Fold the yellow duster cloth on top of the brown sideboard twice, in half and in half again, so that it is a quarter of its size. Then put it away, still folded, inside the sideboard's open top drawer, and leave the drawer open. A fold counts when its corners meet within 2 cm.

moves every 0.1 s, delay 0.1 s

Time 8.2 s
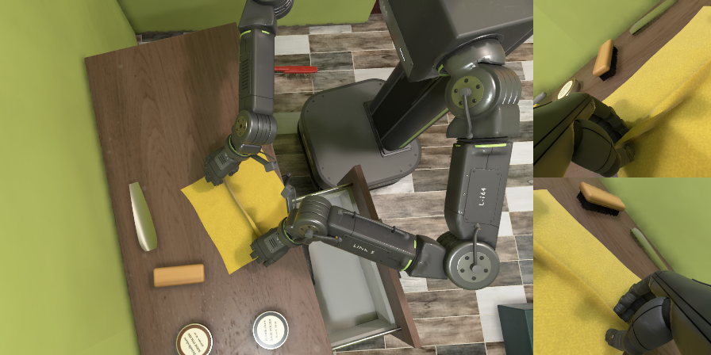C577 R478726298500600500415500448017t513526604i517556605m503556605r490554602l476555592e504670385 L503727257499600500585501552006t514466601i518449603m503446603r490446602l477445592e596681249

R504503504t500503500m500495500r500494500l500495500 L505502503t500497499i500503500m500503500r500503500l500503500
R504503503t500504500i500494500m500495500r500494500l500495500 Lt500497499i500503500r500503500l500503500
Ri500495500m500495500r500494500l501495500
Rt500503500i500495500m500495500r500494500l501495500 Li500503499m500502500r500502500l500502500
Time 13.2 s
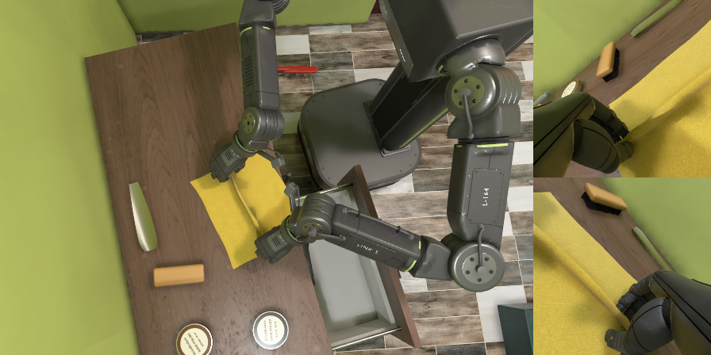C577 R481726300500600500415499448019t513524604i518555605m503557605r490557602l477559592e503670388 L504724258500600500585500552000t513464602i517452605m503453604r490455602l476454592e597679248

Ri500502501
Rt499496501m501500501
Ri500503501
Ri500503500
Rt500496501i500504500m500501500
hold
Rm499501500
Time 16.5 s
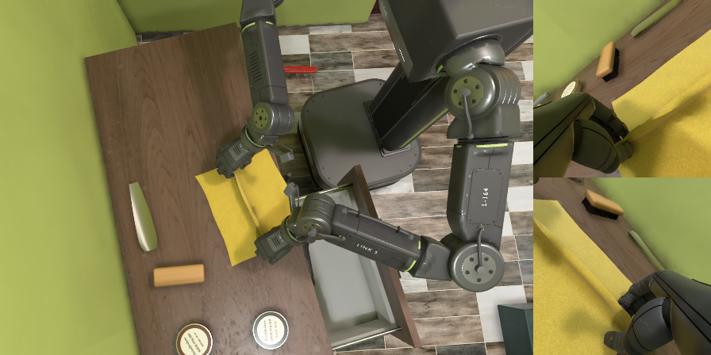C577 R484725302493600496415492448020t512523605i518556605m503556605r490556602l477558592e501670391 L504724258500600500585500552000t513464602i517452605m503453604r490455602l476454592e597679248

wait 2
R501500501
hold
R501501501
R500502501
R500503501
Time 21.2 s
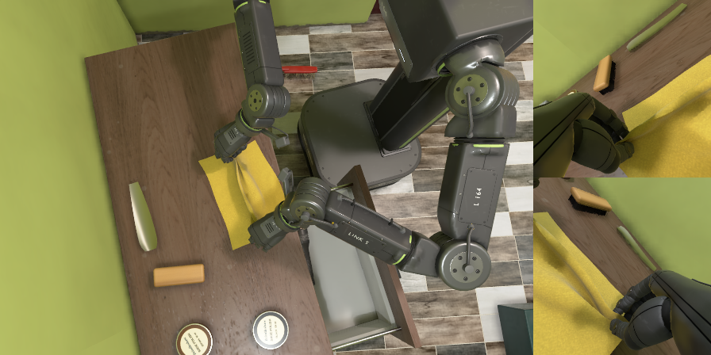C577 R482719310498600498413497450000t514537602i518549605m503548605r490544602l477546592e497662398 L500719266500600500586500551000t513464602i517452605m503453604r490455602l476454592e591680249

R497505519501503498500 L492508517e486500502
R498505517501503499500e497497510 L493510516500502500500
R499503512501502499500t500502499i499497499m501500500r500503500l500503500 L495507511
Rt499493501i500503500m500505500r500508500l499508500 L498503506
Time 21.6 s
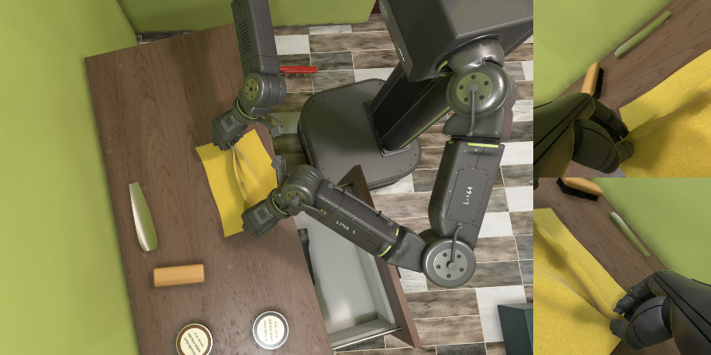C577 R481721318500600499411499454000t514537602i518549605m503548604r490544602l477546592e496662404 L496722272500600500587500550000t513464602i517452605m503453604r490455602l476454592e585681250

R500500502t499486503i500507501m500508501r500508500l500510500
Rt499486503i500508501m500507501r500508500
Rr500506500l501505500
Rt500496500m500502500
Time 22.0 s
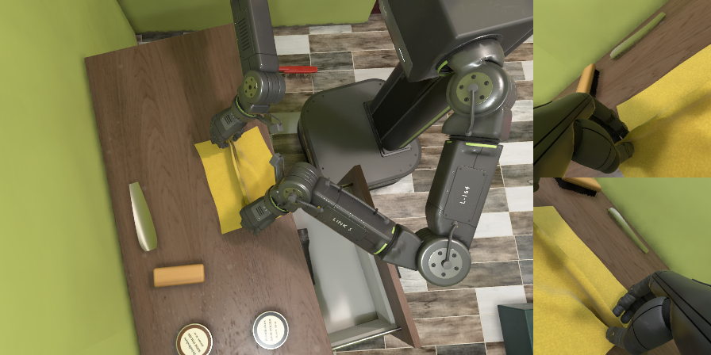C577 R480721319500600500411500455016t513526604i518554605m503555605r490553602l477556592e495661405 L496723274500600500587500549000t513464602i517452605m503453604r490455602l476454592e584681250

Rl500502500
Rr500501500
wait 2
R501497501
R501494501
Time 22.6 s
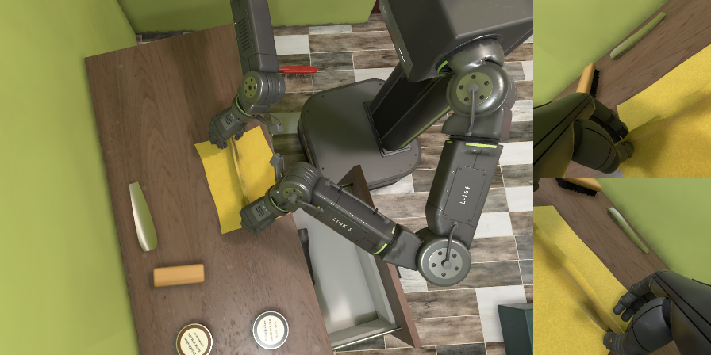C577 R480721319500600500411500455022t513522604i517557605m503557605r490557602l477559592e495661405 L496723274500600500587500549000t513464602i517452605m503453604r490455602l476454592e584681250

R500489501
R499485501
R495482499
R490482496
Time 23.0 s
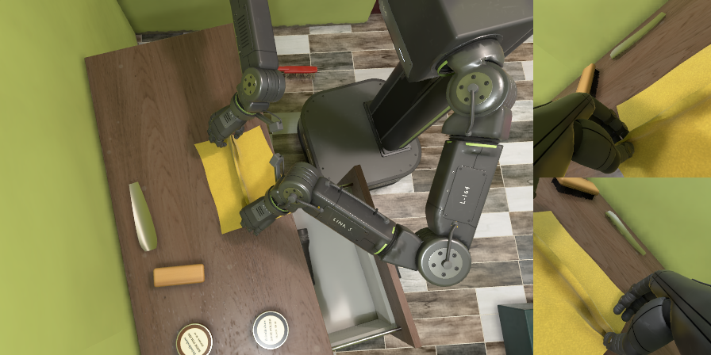C577 R480716319500600500411500455022t513522604i517557605m503557605r490557602l477559592e495659405 L496723274500600500587500549000t513464602i517452605m503453604r490455602l476454592e584681250

R483487492
R478494490
R477502489
R480506491
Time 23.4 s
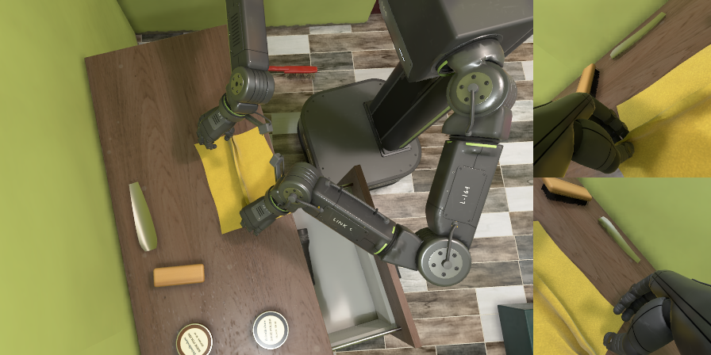C577 R473714315501600500411501455022t513522604i517557605m503557605r490557602l477559592e496658402 L496723274500600500587500549000t513464602i517452605m503453604r490455602l476454592e584681250

R488506494
R495503498
hold
hold
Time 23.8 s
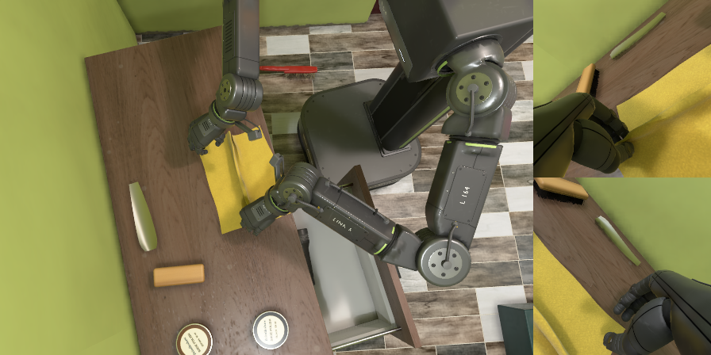C577 R469715313500600500411500455022t513522604i517557605m503557605r490557602l477559592e497659400 L496723274500600500587500549000t513464602i517452605m503453604r490455602l476454592e584681250

hold
R501510501
R502520501
R502525501
R502522501500500500500
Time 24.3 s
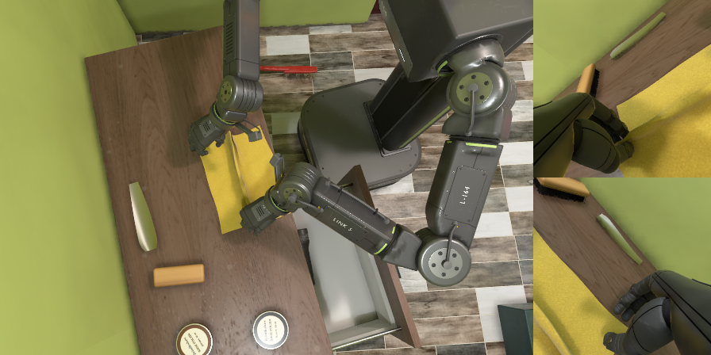C577 R469720313500600500411500455022t513522604i517557605m503557605r490557602l477559592e497662399 L496723274500600500587500549000t513464602i517452605m503453604r490455602l476454592e584681250

R501514501
R501506502
hold
hold
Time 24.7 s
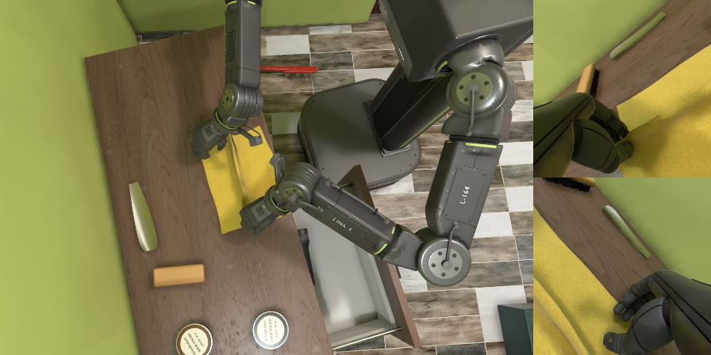C577 R470725313500600500411500455022t513522604i517557605m503557605r490557602l477559592e497664399 L496723274500600500587500549000t513464602i517452605m503453604r490455602l476454592e584681250

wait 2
R501500501
R501502501
R501503501
hold
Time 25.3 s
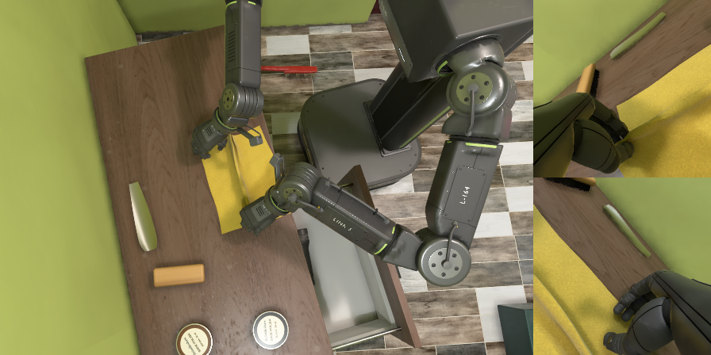C577 R470725314500600500411500455022t513522604i517557605m503557605r490557602l477559592e497664399 L496723274500600500587500549000t513464602i517452605m503453604r490455602l476454592e584681250

R500502501
R500502501
R497502499500498500500
R494502496500496500500
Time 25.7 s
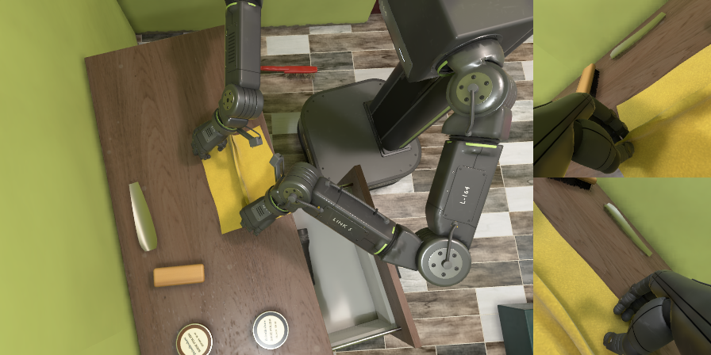C577 R469726313500600500411500454022t513522604i517556605m503557605r490557602l477559592e498665398 L496723274500600500587500549000t513464602i517452605m503453604r490455602l476454592e584681250

R489502493500493500500
R485502489500490500500
R483502486500488500500t500501500
R483502485500487500500i501503500
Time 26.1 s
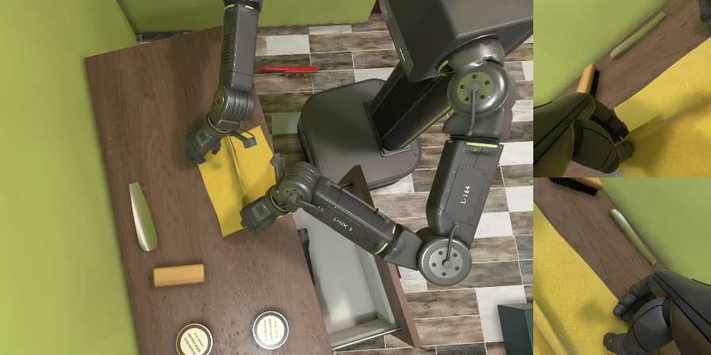C577 R465726310500600501416501446021t513521604i517555605m503556605r490557602l477559592e498665396 L496723274500600500587500549000t513464602i517452605m503453604r490455602l476454592e584681250

R483502484499488500500
R484502485499488500500i501504501
R487502486499490500500m500502501
R490502489500492501500i500503501
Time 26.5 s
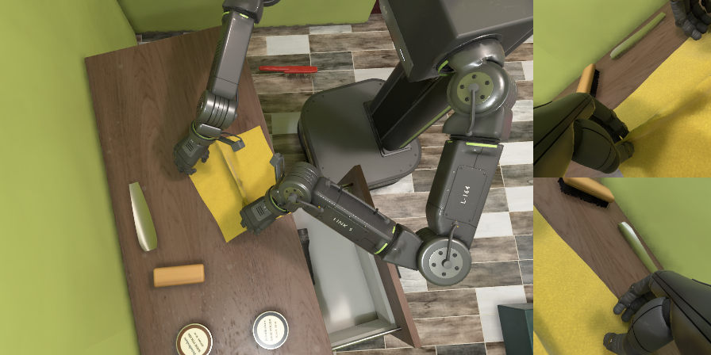C577 R459726304501600501425501434022t512521604i518556605m503556605r490557602l477559592e501666390 L496723274500600500587500549000t513464602i517452605m503453604r490455602l476454592e584681250

R494502493500495501500t500501500
Rm500502501
Rt500501500i500504501
hold
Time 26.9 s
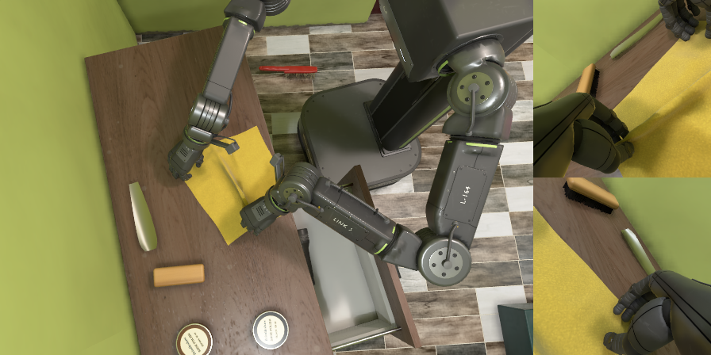C577 R457726302500600501429501430022t512522604i518556605m504556605r490557602l477559592e503668386 L496723274500600500587500549000t513464602i517452605m503453604r490455602l476454592e584681250

Rm500503501
R501498501
R504492503500502500500
R508486507500504500500t500497500i500505501m500505501r500503500l500503500e493497511
R519484515500510500500t500493500i500506500m500506500r500507500l500507500e489496525
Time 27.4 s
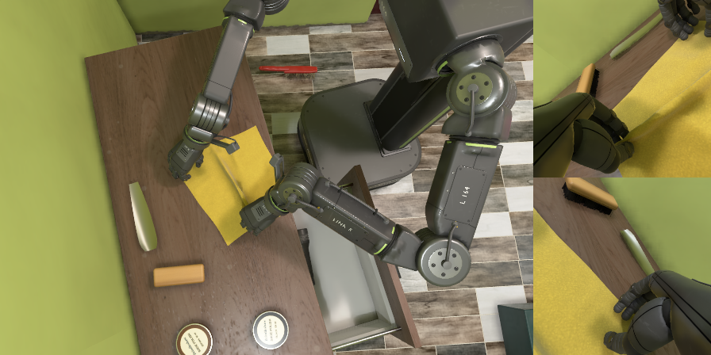C577 R458724302500600501427501431025t512522604i518560606m503559606r490558602l477559592e502666388 L496723273500600500587500549000t513464602i517452605m503453604r490455602l476454592e584681250

R529487525500515499500t500493500i500504499m500504499
R535493529500518498500
R535501529501518498500
R526509521502512498500
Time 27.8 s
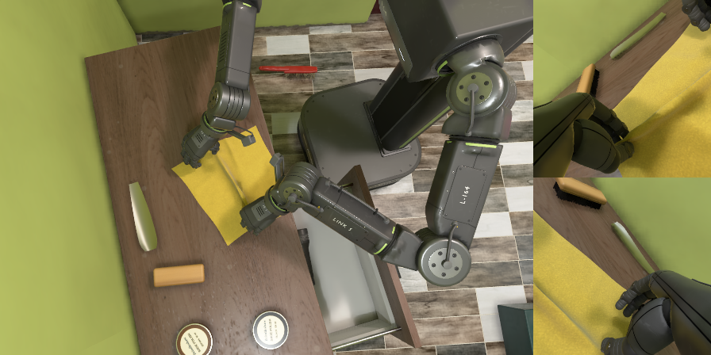C577 R467721310501600500417501445035t512516604i518564605m503563605r490564602l477566592e498665396 L496723274500600500587500549000t513464602i517452605m503453604r490455602l476454592e584681250

R516514512
R507512506501502499500
hold
R501501502
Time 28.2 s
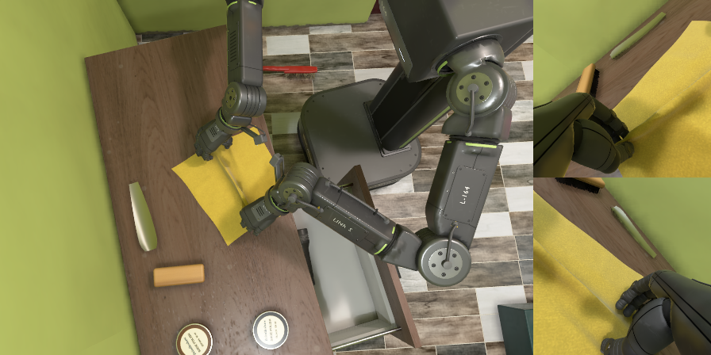C577 R473725314502600501413503452036t512515604i518564605m503563605r490564602l477566592e497666400 L496723274500600500587500549000t513464602i517452605m503453604r490455602l476454592e584681250

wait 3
R501501501
hold
R501502501
R501502501
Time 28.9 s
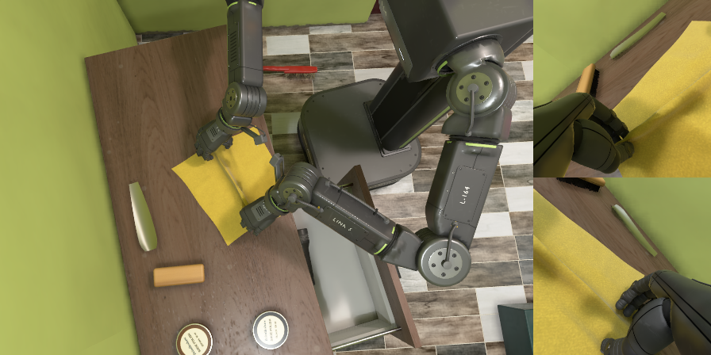C577 R473726314502600501413503452036t512515604i518564605m503563605r490564602l477566592e497667400 L496723274500600500587500549000t513464602i517452605m503453604r490455602l476454592e584681250

R501503501
hold
R501502501i500499501
Rt500502500i500500501r500496500l500496500
R503502502t501508499i500498500m500499500r500495500l500495500
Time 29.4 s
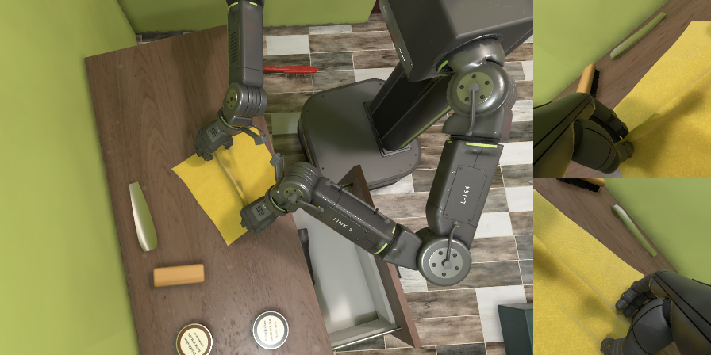C577 R473726314502600501412502452035t512515604i518563605m503563605r490564602l477566592e497667400 L496723274500600500587500549000t513464602i517452605m503453604r490455602l476454592e584681250

R504502503t501513498i500495499m500497500
R505502504t501515496i500492498m500496499r500497500l500497500
R504501504t501512497i500492499m500496499r500498500l500497500
R504501504i500494499m500496499r500497500l500497500
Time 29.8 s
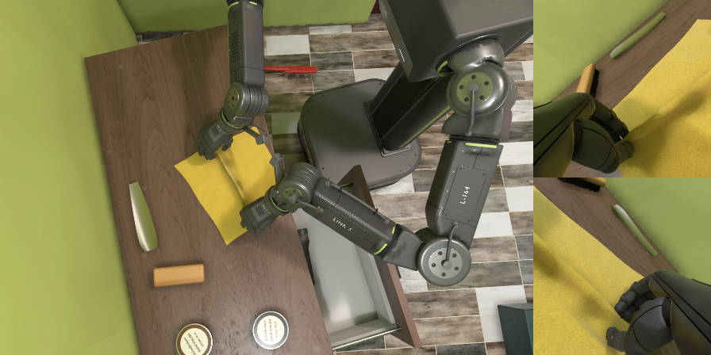C577 R474726314502600501412502452017t513529602i518558604m503560604r490558602l477560592e497667400 L496723274500600500587500549000t513464602i517452605m503453604r490455602l476454592e584681250

R504500503t500504500i500496500m500497500r500497500l500497500
Rt500503500i500497500m500497500r500497500l500497500
Rt500503500i500497500m500497501r500497500l500497500
Rt500503499i500497499m500497500r500497500l500497500
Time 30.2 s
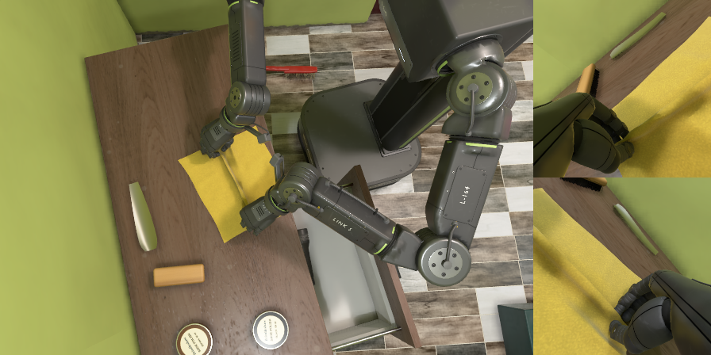C577 R475726315502600501413503452007t514535601i518553604m504556604r490555602l477556592e497667401 L496723274500600500587500549000t513464602i517452605m503453604r490455602l476454592e584681250

Rt500502500i500497500m500497500r500497500l500497500
Rt499498501i500500501m500499500r500497500l500497500
Rt499497502
R501499501m500499501r500498500l500498500
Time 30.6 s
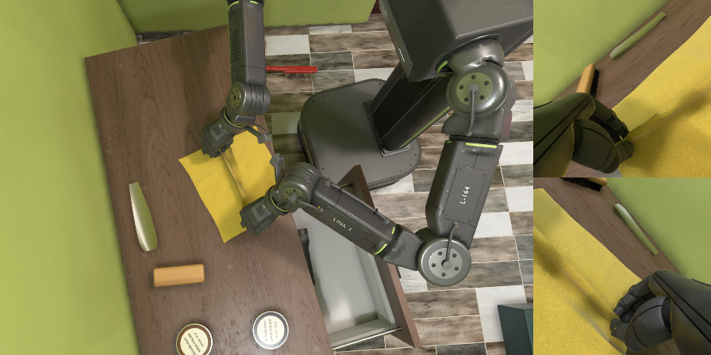C577 R475726315502600501413503452003t514536601i518551604m504553604r490551602l476553592e497667401 L496723274500600500587500549000t513464602i517452605m503453604r490455602l476454592e584681250

R501497501t500497502r500498500
R500495501t500497501r500498500l501498500
R500492501r500498500
R499490501499500501500r500498500l500498500
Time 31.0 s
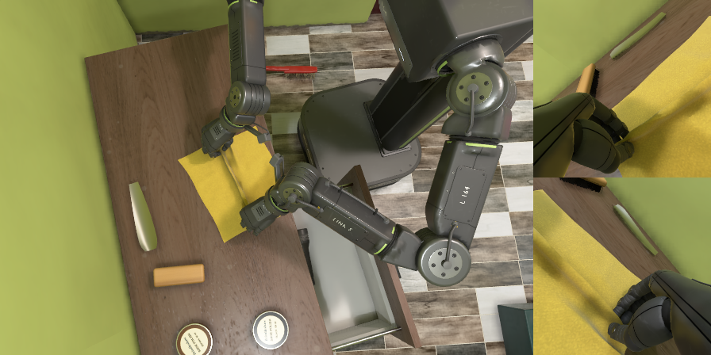C577 R475725315503600501413503452007t513532603i518551605m504552605r490549602l477550592e497666401 L496723274500600500587500549000t513464602i517452605m503453604r490455602l476454592e584681250

R500491501498500503500t499493501i500503501m500502501r500506500l500506500
R501494501498499504500t499492501m500503501r500507500l500506500
R502497501498500504500t500491501i500506500m500505500r500508500l500507500
R503499502498500504500i500504500r500505500l500506500
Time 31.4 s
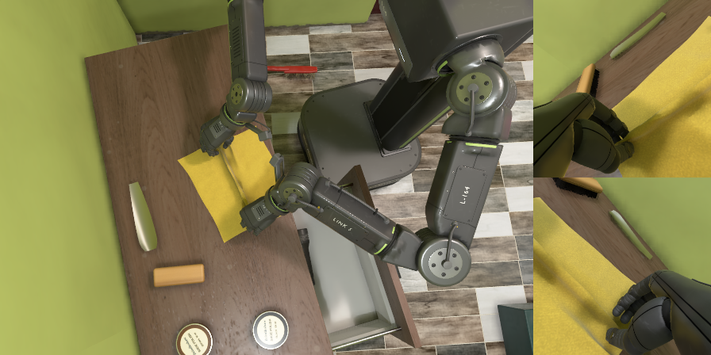C577 R474723315499600500413499451016t512526604i518554605m504554606r490554602l477555592e497665402 L496723274500600500587500549000t513464602i517452605m503453604r490455602l476454592e584681250

R503500503497500504500
R503500503497500504500r500502500
R503500502498500503500
hold
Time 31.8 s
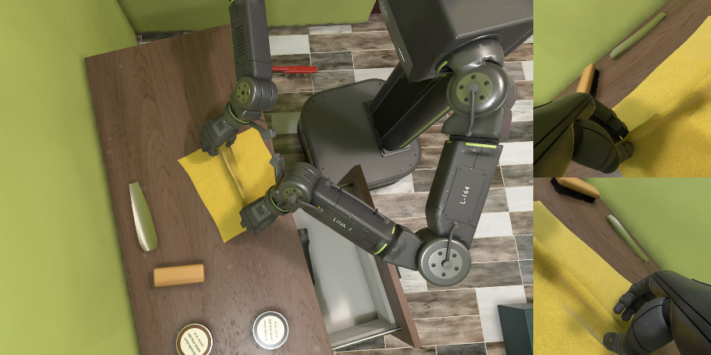C577 R475723315494600496413493452023t513521605i518557605m504557605r490558602l477560592e496666403 L496723274500600500587500549000t513464602i517452605m503453604r490455602l476454592e584681250

hold
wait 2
R500501501
R500505501
R500508501
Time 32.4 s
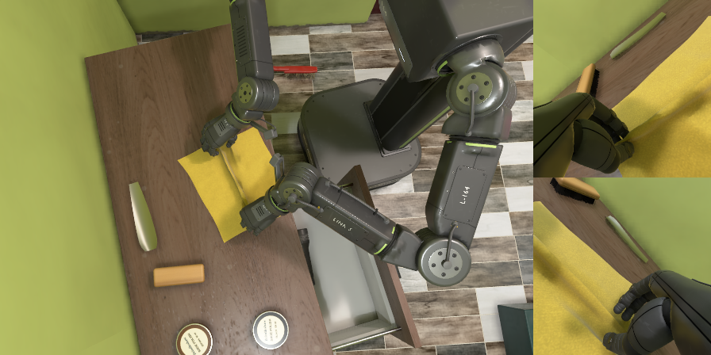C577 R475723315494600496413492452023t513521605i518557605m504557605r490558602l477560592e496666403 L496723274500600500587500549000t513464602i517452605m503453604r490455602l476454592e584681250

R501507501
R501505501
R500503501
R500503502
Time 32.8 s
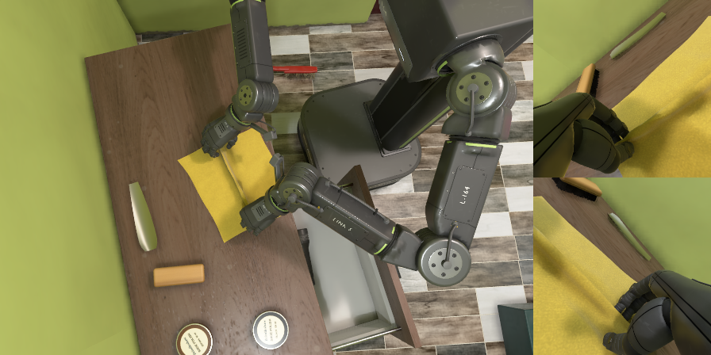C577 R475726315494600496413493452023t513521605i518557605m504557605r490558602l477560592e497667403 L496723274500600500587500549000t513464602i517452605m503453604r490455602l476454592e584681250

hold
Rt500499500
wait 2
R501503502t500501500i500499500r500495500l500495500
R502503502t500507499i500496499m500498500r500494500l500494500
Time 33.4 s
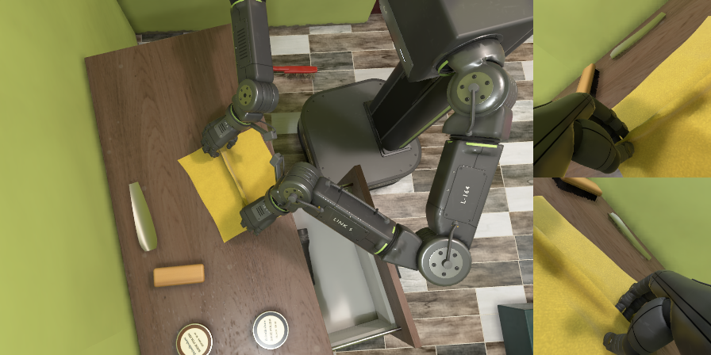C577 R475726315494600496413493451023t513521604i518557605m504557605r490558602l477560592e497667403 L496723274500600500587500549000t513464602i517452605m503453604r490455602l476454592e584681250

R503502503t501513497i500493498m500497499
R504502504t501514496i500493498m500496499r500497500l500497500
R504502504i500495499m500497499r500498500l500498500
R505501504i500497500m500497500r500498500l500498500
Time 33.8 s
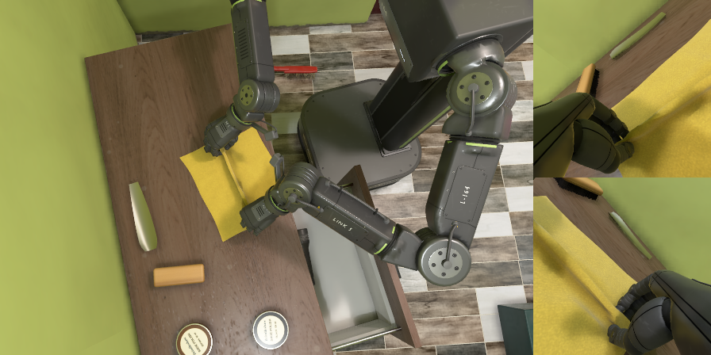C577 R476727316494600496413493452006t513534601i518551603m504554604r490552602l477554592e496668404 L496723274500600500587500549000t513464602i517452605m503453604r490455602l476454592e584681250

R505501503t500503500i500497500r500498500l500498500
R505502503m500498500r500498500
R505503503t500504499i500496499m500497499r500498500l500498500
Rt500504499i500496499m500497500r500497500l500497500
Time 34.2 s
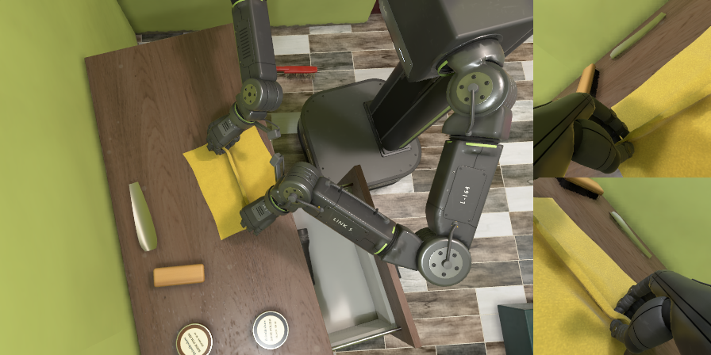C577 R477727316493600496413492452002t514536601i518549604m504552604r490550602l477552592e496668404 L496723274500600500587500549000t513464602i517452605m503453604r490455602l476454592e584681250

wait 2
Rt500504499i499495499m500498500r500499500
Rl500499500
Rt501505499r500499500
Rt501506498i500494498m500498499r500499500l500498500
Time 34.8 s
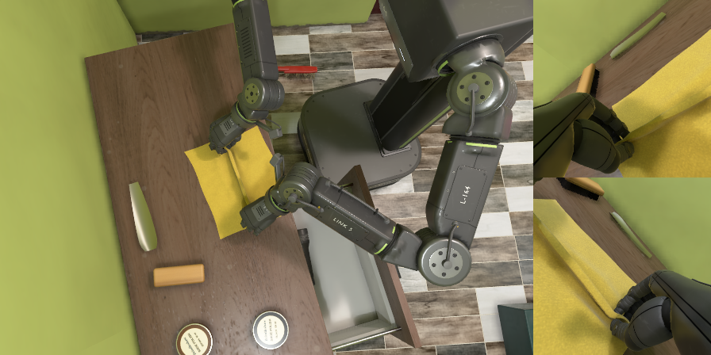C577 R478727317493600496413492452000t513537602i517549604m503549604r490546602l476547592e496668404 L496723274500600500587500549000t513464602i517452605m503453604r490455602l476454592e584681250

R500502501m500497499r500498500
R500501501 L500499501500500501500
R501499501
R501497501
R501493501501501499500 L501498501
R500489501501502499500 L501496501500502501500
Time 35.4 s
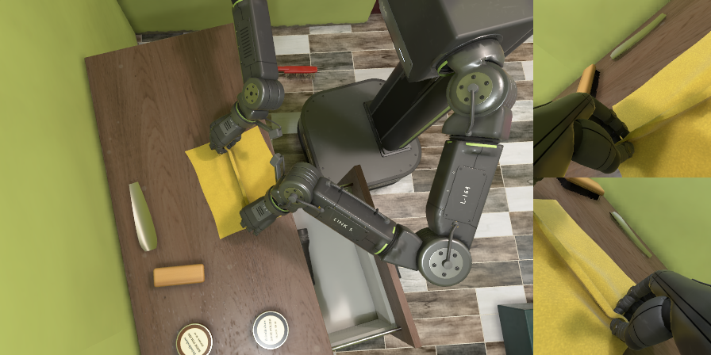C577 R478726317494600496413493452000t514537602i518549605m503548604r490545602l476547592e496667404 L496723274499600500587501549000t513464602i517452605m503453604r490455602l476454592e584681250

R501484501501503498500i500493498 L501492501499504501500
R500480501501504497500e499480493 L501488501499505501500
R501479501502505497500e500475491 L501484501499505501500
R500479501502505497500t500507498i499493498e500475492 L501483501500505501500
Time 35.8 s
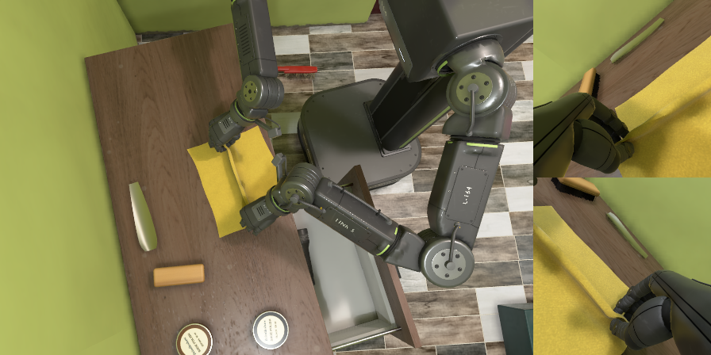C577 R478721317496600498411496455000t514537602i518549605m503548604r490545602l476547592e496661403 L496720274498600499589502545000t513464602i517452605m503453604r490455602l476454592e585679249

R500484501501504498500l501499500e500483495 L501486501500504501500
Rt500507497m500497499r500499500 L501492501e499500499
Rt500508497i499492498
Ri499492497l500499500
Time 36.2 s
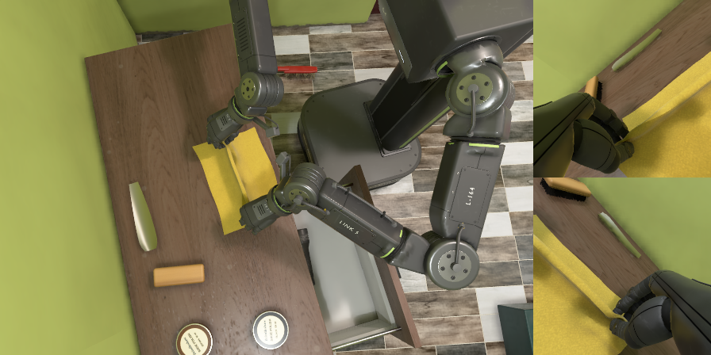C577 R478716317498600499409498459000t514537602i518549605m503548604r490544602l477546592e496657402 L496716274497600499591503541000t513464602i517452605m503453604r490455602l476454592e586679249

Rr500499500
Ri500492497m500497500 L501499501
hold
R500494501500501500500 L500494501500501499500
R498481500501502499500t501509496i500491497m501496498r500499500l500499500e501487497 L498481500500502498500e493487498
